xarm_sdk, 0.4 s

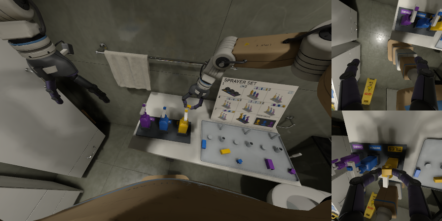R 469 -141 224, -1 26 -96, -22 -94 -26, 17, tips 0 -17 145, 0 17 146. L 342 257 426, 0 0 -100, 0 -100 0, 126, tips 0 75 146, 0 -74 147. Base. Camera 91 -2 687, 61 -2 -79, -3 -100 0
right.set_servo_cartesian([468.7, -140.9, 223.9, -165.2, 3.7, -12.3])
right.set_gripper_position(114)
right.move_thumb(0.0, -16.9, 145.4)
right.move_index(0.0, 16.6, 146.3)
left.set_servo_cartesian([342.3, 257.1, 425.9, -179.9, 0.1, 0.0])
left.set_gripper_position(850)
left.move_thumb(0.0, 74.6, 146.0)
left.move_index(0.0, -74.1, 146.5)
base.move(0.0, 0.0, 0.0)

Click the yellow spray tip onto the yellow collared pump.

right.set_servo_cartesian([469.7, -135.0, 221.8, -165.4, 3.6, -12.3])
right.set_gripper_position(12)
right.move_thumb(0.0, -1.4, 138.8)
right.move_index(0.0, -7.4, 135.4)
left.set_servo_cartesian([342.6, 257.3, 425.7, -179.9, 0.1, 0.0])
